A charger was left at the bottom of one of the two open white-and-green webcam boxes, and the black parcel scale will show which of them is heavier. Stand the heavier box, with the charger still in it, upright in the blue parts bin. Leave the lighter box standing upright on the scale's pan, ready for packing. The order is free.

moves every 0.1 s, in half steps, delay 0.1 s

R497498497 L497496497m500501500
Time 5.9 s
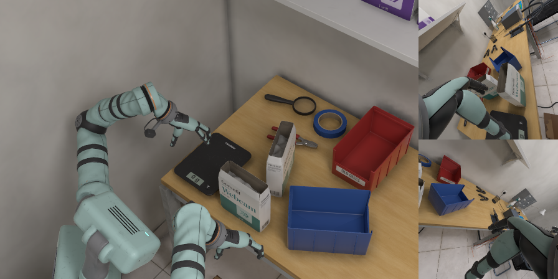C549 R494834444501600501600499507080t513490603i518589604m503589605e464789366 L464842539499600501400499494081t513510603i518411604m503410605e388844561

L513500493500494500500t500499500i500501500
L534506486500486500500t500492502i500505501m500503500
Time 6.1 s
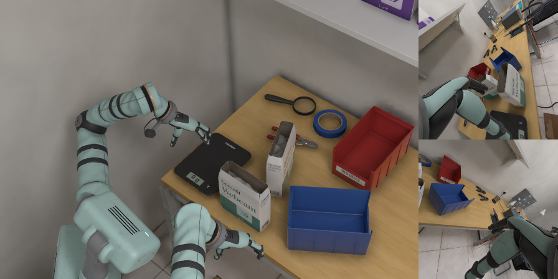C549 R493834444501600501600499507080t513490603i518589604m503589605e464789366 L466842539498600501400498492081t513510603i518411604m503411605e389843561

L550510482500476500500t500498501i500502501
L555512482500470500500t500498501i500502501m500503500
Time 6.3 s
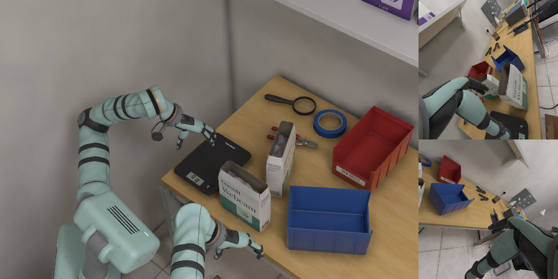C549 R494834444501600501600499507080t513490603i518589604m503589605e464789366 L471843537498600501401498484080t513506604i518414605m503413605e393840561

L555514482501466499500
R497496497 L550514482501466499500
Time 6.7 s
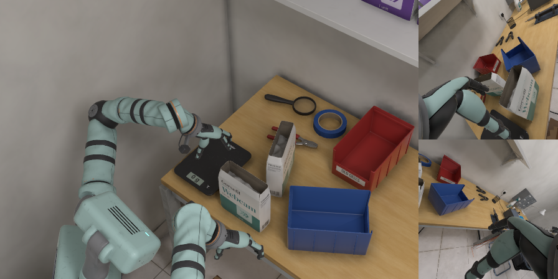C549 R494834444501600501600499507080t513490603i518589604m503589605e464789366 L483847534497600500409498459079t513507604i518415606m503414605e402832559

L544514485501466499500
L547520485501466499500
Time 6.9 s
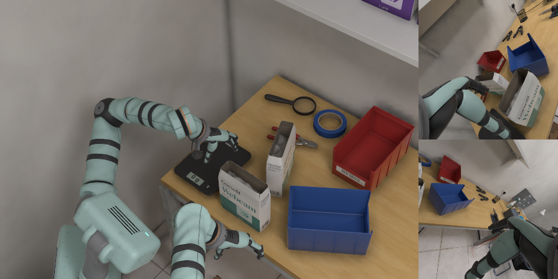C549 R494834444501600501600499507080t513490603i518589604m503589605e464789366 L488849532497600500415498447079t513506604i518415606m503414605e408829558

L548524483501466499500
L550528482500466500500
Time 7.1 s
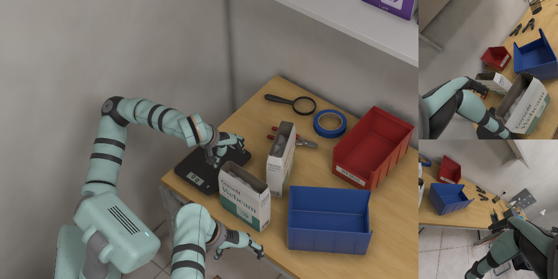C549 R494834444501600501600499507080t513490603i518589604m503589605e464789366 L493852531497600500423498437079t513506605i518415606m503414605e414825556

L545536483500470500500
L535544488501478499500
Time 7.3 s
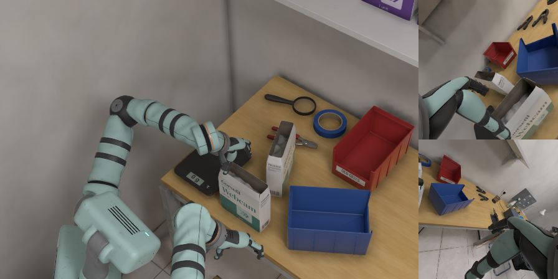C549 R494834443501600501600499507080t513490603i518589604m503589605e464789366 L499857529497600500431497428079t513506605i518415606m503414605e421823553

L520534492500488497500
hold
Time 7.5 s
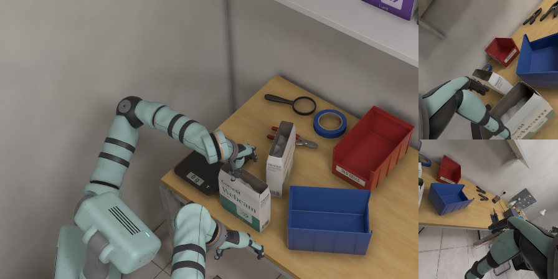C549 R494834443501600501600499507080t513490603i518589604m503589605e464789366 L501861529497600500435498424079t513506605i518415606m503414605e423822552

L497498497
hold
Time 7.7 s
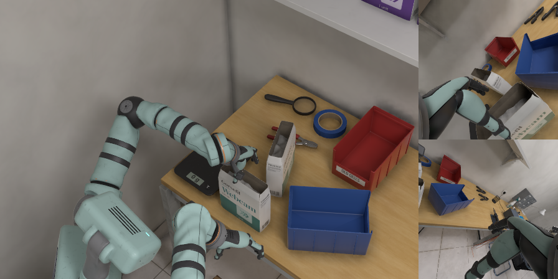C549 R494834444501600501600499507080t513490603i518589604m503589605e464789366 L501861529498600500435498424079t513506605i518415606m503414605e423822552

hold
hold
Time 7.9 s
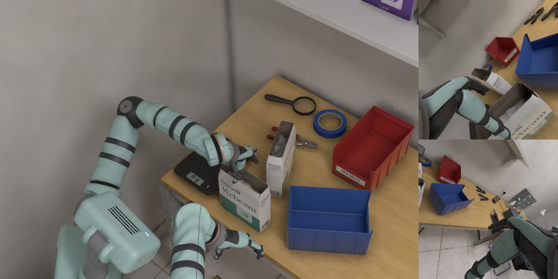C549 R494834444501600501600499507080t513490603i518589604m503589605e464789366 L501861529498600500435498424079t513506605i518415606m503414605e423822552

hold
L497492497
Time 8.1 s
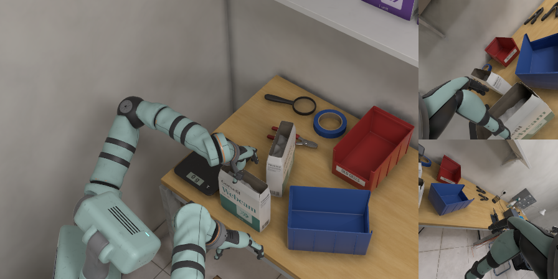C549 R494834443501600501600499507080t513490603i518589604m503589605e464789366 L501861529498600500435498424079t513506605i518415606m503414605e423822552

L496492496
hold
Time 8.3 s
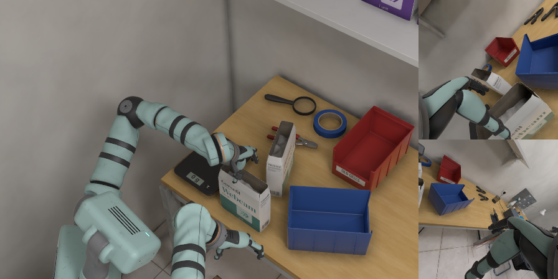C549 R494834444501600501600499507080t513490603i518589604m503589605e464789366 L501861528498600499435498424079t513506605i518415606m503414605e423822552

hold
hold
L494526500
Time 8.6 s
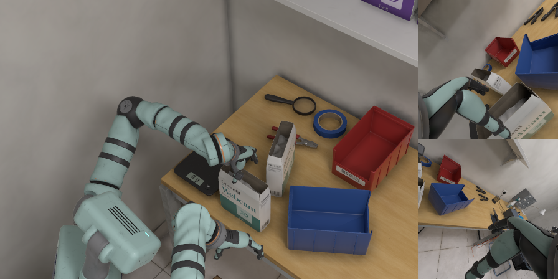C549 R494834444501600501600499507080t513490603i518589604m503589605e464789366 L501861528498600500435498424079t513506605i518415606m503414605e423822552

L489556503
L490562501500502500500
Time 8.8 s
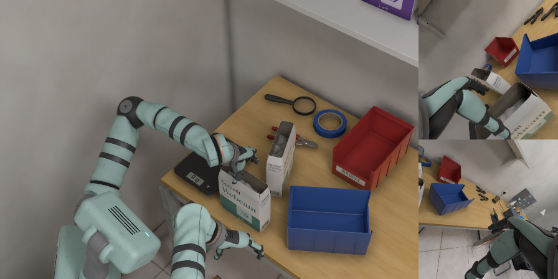C549 R494834443501600501600499507080t513490603i518589604m503589605e464789366 L501866529498600500435498424079t513506605i518415606m503414605e422824553

L496554499t500498500m500503500
L499536496t500492500i500506500m500508500
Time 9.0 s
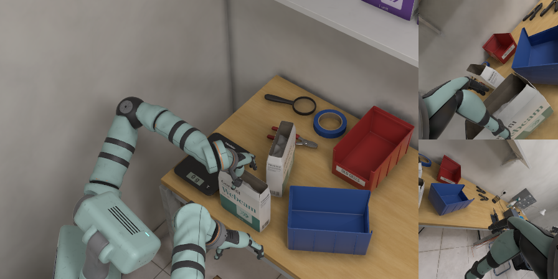C549 R494834444501600501600499507080t513490603i518589604m503589605e464789366 L500873529498600500434498425079t513506605i518415606m503414605e422825553

L499518496t500489500i500510500m500512500
L499504499t500502499i500509499m500512500
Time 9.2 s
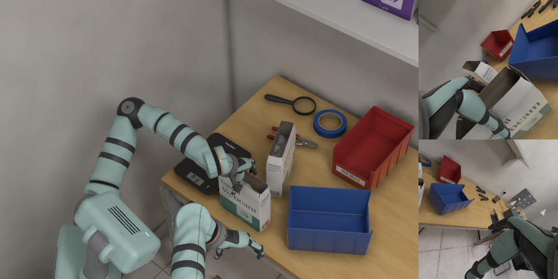C549 R494834444501600501600499507080t513490603i518589604m503589605e464789366 L500876529498600500434498425071t513502606i518419606m503419605e423825553

Li500509499m500512500
Li500510500m500505500
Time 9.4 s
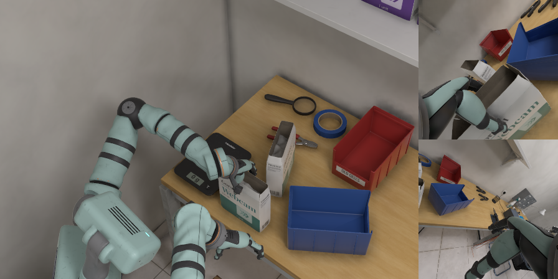C549 R494834443501600501600499507080t513490603i518589604m503589605e464789366 L500877529498600500434498425062t513501605i518425605m503427605e423825553

Lt500504500i500505500m500505500
Li500505500m500503500
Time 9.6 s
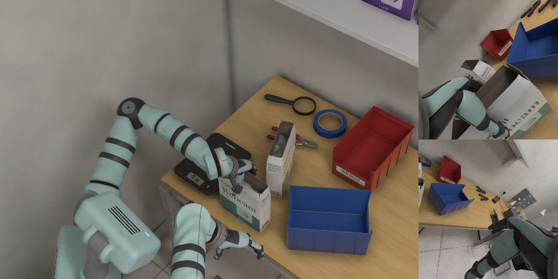C549 R494834444501600501600499507080t513490603i518589604m503589605e464789366 L500877529498600499434498425062t513506604i518431605m504431605e423825553

Lt500491502m500502500
Lt500480502i500508499m500505499
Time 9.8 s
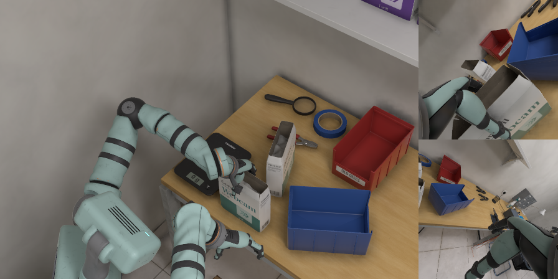C549 R494834444501600501600499507080t513490603i518589604m503589605e464789366 L500877529498600499434498425062t513507604i518432605m504432605e423825553

Lt501470500i500514498m500508498
Lt501474499i500517497m500511497
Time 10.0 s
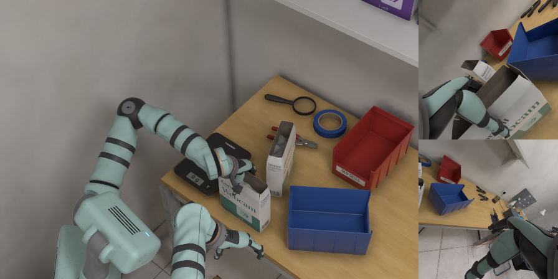C549 R494834444501600501600499507080t513490603i518589604m503589605e464789366 L500877529498600500434498425052t513497606i518433605m504432605e423825553

Lt501479498i499519496m500512497
Lt501479498i499519496m500512497
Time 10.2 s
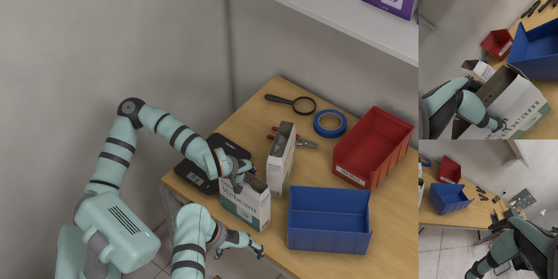C549 R494834444501600501600499507080t513490603i518589604m503589605e464789366 L500877529498600500434498425049t513495606i518434605m503434605e423825553

hold
hold
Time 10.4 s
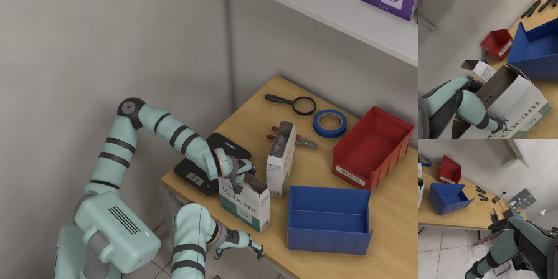C549 R494834444501600501600499507080t513490603i518589604m503589605e464789366 L500877529498600500434498425049t513497605i517436605m503435605e423825553

hold
hold
L497494497
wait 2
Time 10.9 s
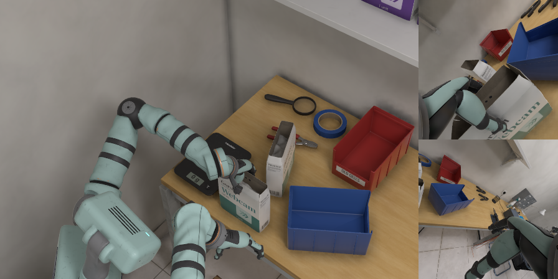C549 R494834444501600501600499507080t513490603i518589604m503589605e464789366 L500877529498600500434498425049t513497605i517436605m503435605e423825553

L496474499
L494454503
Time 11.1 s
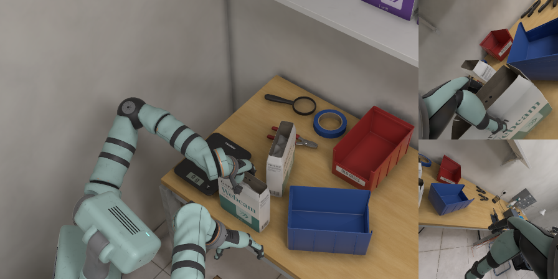C549 R494834444501600501600499507080t513490603i518589604m503589605e464789366 L500875529498600500434498425049t513497605i517436605m503435605e422825553

L489442520
L481438541
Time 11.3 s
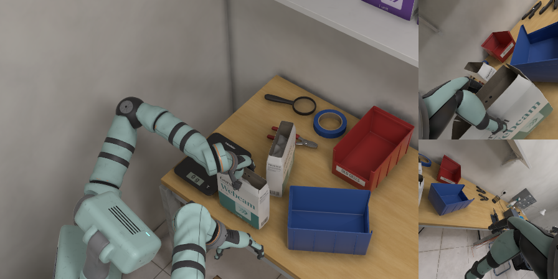C549 R494834443501600501600499507080t513490603i518589604m503589605e464789366 L499870531498600499434498425049t513497605i517436605m503436605e420825554

L470458566t500476498i500515497m501508498
L461484586
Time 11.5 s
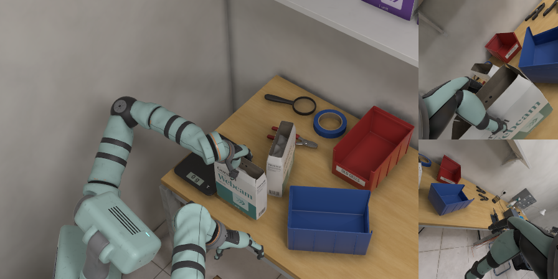C549 R494834443501600501600499507080t513490603i518589604m503589605e464789366 L496865538498600499434498425049t513497605i517436605m503436605e414827556

L457494596
L454494596
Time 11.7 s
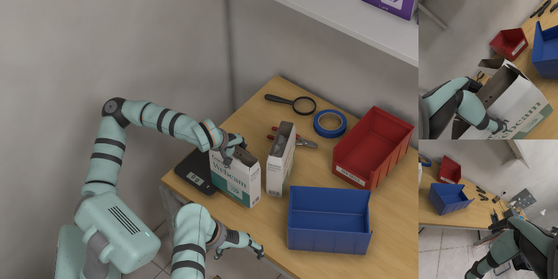C549 R494834444501600501600499507080t513490603i518589604m503589605e464789366 L492865549498600499434498425049t512497605i518436605m504435605e407831559

L454492593e441530511
L455494592e448528507
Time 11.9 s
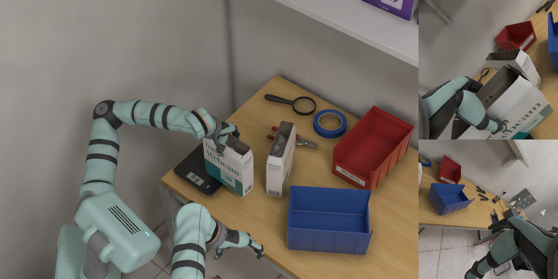C549 R494834444501600501600499507080t513490603i518589604m503589605e464789366 L487865560498600499434498425049t512497605i518436605m504435605e400835560

L460496587e459526504
L464498577e467520501
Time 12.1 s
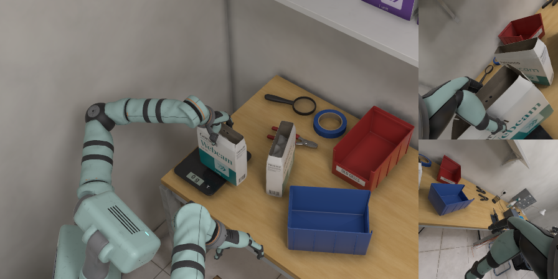C549 R494834444501600501600499507080t513490603i518589604m503589605e464789366 L483865570498600499434498425049t512497605i518436605m504435605e394838561

L471502559
L478504538
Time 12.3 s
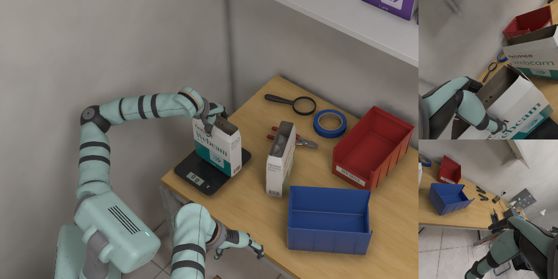C549 R494834444501600501600499507080t513490603i518589604m503589605e464789366 L480866578498600499434498425049t512497605i518436605m504435605e391840561

L489500517
L496496501
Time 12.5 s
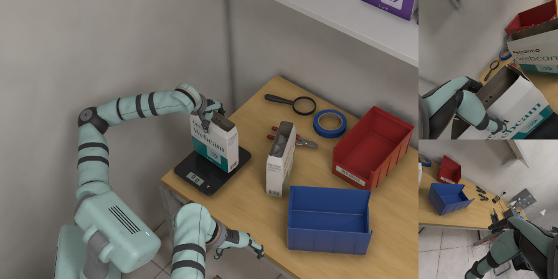C549 R494834444501600501600499507080t513490603i518589604m503589605e464789366 L478867580498600499434498425049t512497605i518436605m504435605e390841561

hold
hold
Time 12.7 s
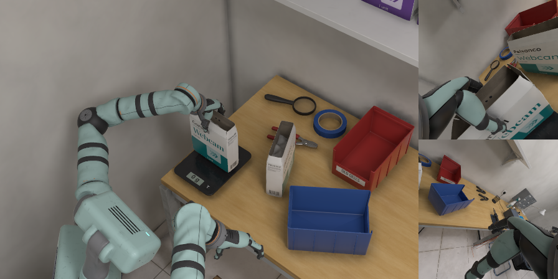C549 R494834444501600501600499507080t513490603i518589604m503589605e464789366 L478867580498600499434498425049t512497605i518436605m504435605e390841561

hold
L497494497500502500500t502477498
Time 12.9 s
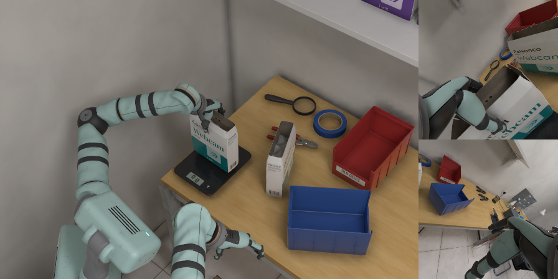C549 R494834444501600501600499507080t513490603i518589604m503589605e464789366 L478867580498600500434498425049t512497605i518436605m504435605e390841561

L497500497
L499514499
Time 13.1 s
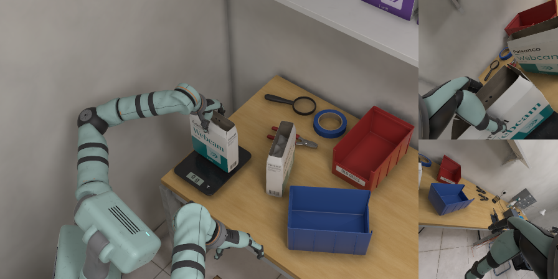C549 R494834444501600501600499507080t513490603i518589604m503589605e464789366 L478868580498600499434498425049t512497605i518436605m504435605e390842561

L499520499
L499514499
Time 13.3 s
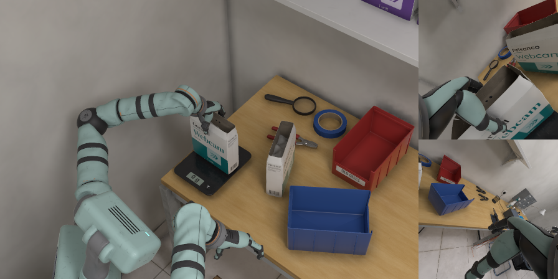C549 R494834444501600501600499507080t513490603i518589604m503589605e464789366 L478871580498600500434498425049t512497605i518436605m504435605e389842561

L499508496t501488500i500508499m500504499
Lt499500500i500501500m500501500
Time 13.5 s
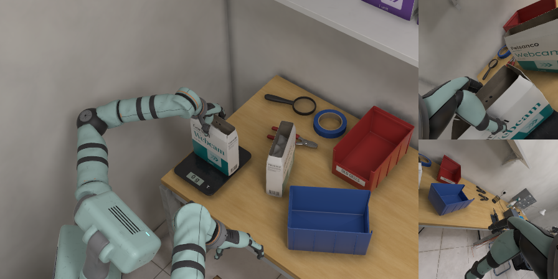C549 R494834444501600501600499507080t513490603i518589604m503589605e464789366 L479873580498600500434498425049t512497605i518436605m504435605e389842561

Lt500501500i500499500m500499500
Lt500501500i500498500m500498500
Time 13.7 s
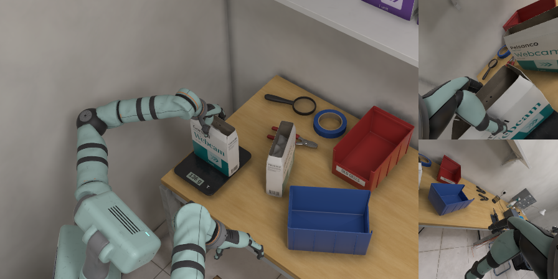C549 R494834444501600501600499507080t513490603i518589604m503589605e464789366 L479872580498600500434498425052t512499605i518435605m504435605e389842561

Lt500501500i500498500m500498500
L499496499t500502500i500497500m500497500
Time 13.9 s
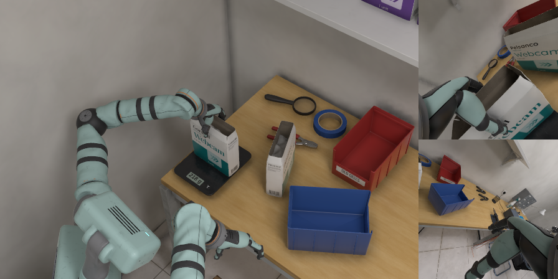C549 R494834444501600501600499507080t513490603i518589604m503589605e464789366 L479872580498600500434498425054t512500605i518434605m504433605e389842561

Lt500509499i500488500m500487500
Lt501512498i500482500m500482500
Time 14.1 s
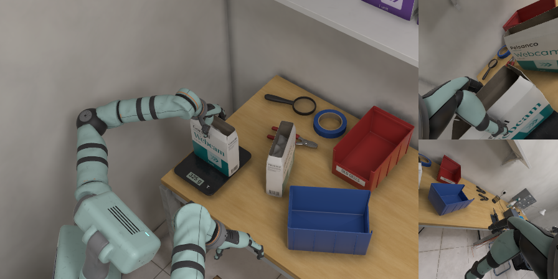C549 R494834444501600501600499507080t513490603i518589604m503589605e464789366 L479872580498600499434498425060t512503605i518430606m504430605e389842561

Lt501511497
Lt501507497
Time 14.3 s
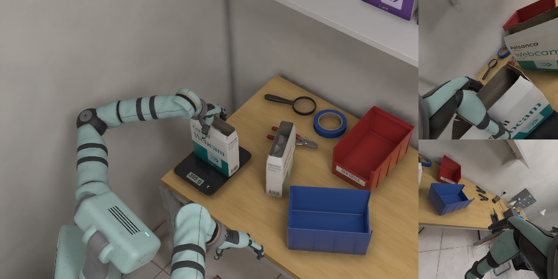C549 R494834444501600501600499507080t513490603i518589604m503589605e464789366 L479872580498600499434498425081t513511603i518417606m504417605e389842561

hold
Lt500501500
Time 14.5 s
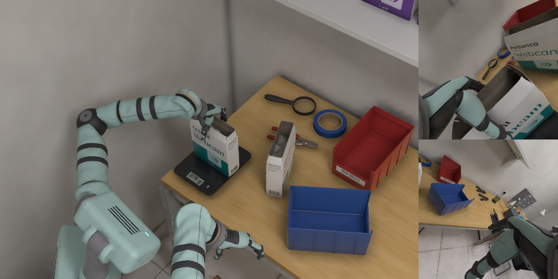C549 R494834444501600501600499507080t513490603i518589604m503589605e464789366 L479873580498600499434498425081t513514602i518415605m504415605e389842561

L497486497t500497501
L497470497t500496502
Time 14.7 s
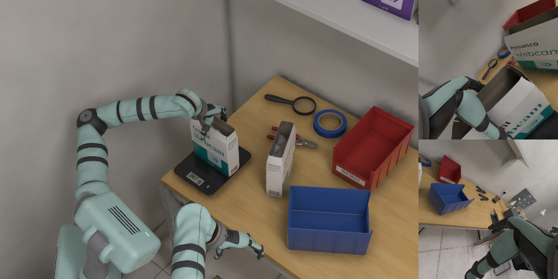C549 R494834444501600501600499507080t513490603i518589604m503589605e464789366 L479872580498600499434498425081t513514602i518415605m504415605e389842561

L497470497t500495502
L497482497t499495502
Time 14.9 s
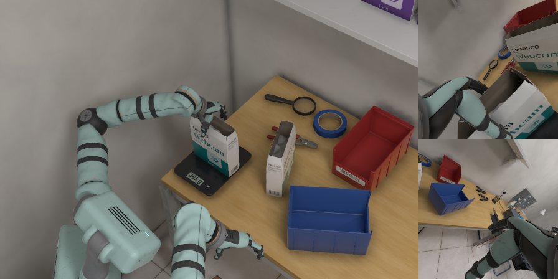C549 R494834444501600501600499507080t513490603i518589604m503589605e464789366 L479869580498600499434498425081t513511603i518415605m504415605e390842561

L499492499
Lt500497501
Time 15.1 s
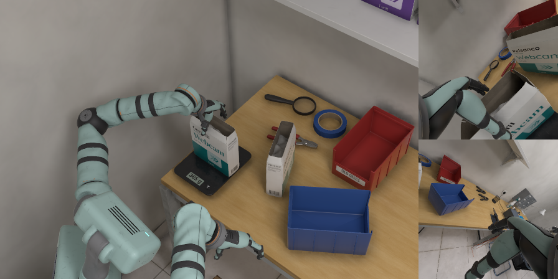C549 R494834444501600501600499507080t513490603i518589604m503589605e464789366 L479868580498600499434498425081t513508604i518415605m504415605e390842561

hold
hold
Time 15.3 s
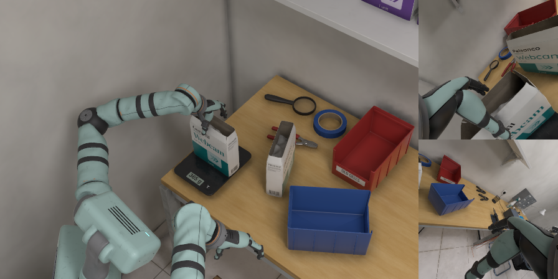C549 R494834444501600501600499507080t513490603i518589604m503589605e464789366 L479868580498600499434498425080t513507604i518415605m504415605e390842561

L497506497
L497516497t500497500i500503500m500503500
